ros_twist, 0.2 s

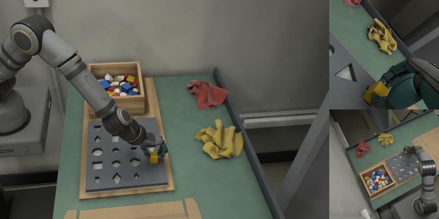R 534 -172 67, 4 0 -100, 100 3 4, 20, tips 13 23 104, 18 56 105, 3 56 105. Base. Camera 421 -851 897, 15 72 -67, 99 -16 5

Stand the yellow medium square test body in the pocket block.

twist: {linear: {x: -0.002, y: -0.003, z: -0.024}, angular: {x: 0.00, y: 0.00, z: 0.00}}
gripper: {position: 0.005}
thumb: {thumb_x: 0.000, thumb_y: 0.000, thumb_z: 0.000}
index: {index_x: 0.000, index_y: 0.000, index_z: 0.000}
middle: {middle_x: 0.000, middle_y: 0.000, middle_z: 0.000}
cmd_vel: {linear: {x: 0.000, y: 0.000}, angular: {z: 0.00}}
